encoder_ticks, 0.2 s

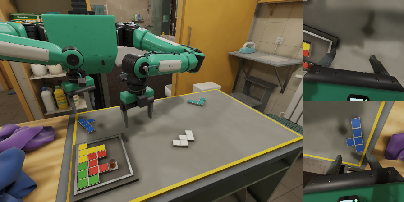R joints 101 24 -107 124 -89 74 -107, 406 -39 88, -1 0 -100, 44 -90 0, 68. L joints 72 38 -74 106 78 -98 -100, 562 161 82, 1 0 -100, -26 97 0, 96. Torso joints 656. Camera 1032 50 427, -83 29 -48, 33 95 1
3197,2317,828,3464,1039,2890,831,68,2872,2486,1207,3255,2931,931,908,96,656

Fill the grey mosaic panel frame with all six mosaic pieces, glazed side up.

3175,2307,814,3419,1019,2879,801,68,2855,2594,1219,3317,2949,946,911,96,656
